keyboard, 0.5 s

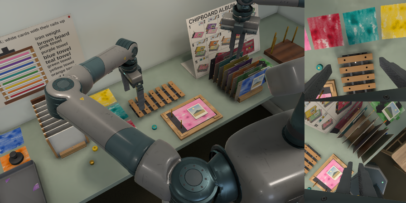R 285 717 905, 0 100 -1, 92 -1 -39, 16. L -140 879 848, 0 100 0, -51 0 86, 128. Camera 966, -5 73 68, 100 7 0

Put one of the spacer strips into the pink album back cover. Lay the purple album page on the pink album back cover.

R> d36 f59 w60 e29 L> f26
